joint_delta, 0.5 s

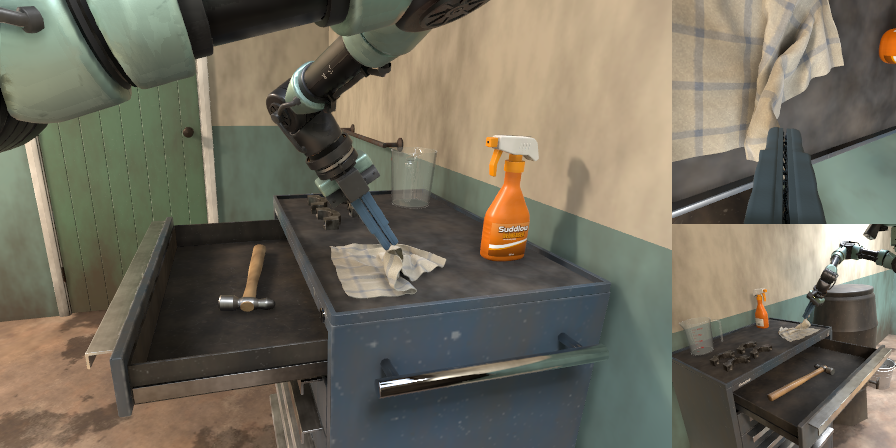R joints 2 108 -107 113 -113 81 29, 438 297 187, 57 0 -82, 82 -6 57, 1. Torso joints 642. Camera 205 -278 405, 24 92 -30, 97 -25 2

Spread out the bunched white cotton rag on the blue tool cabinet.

R441458423559393548641499
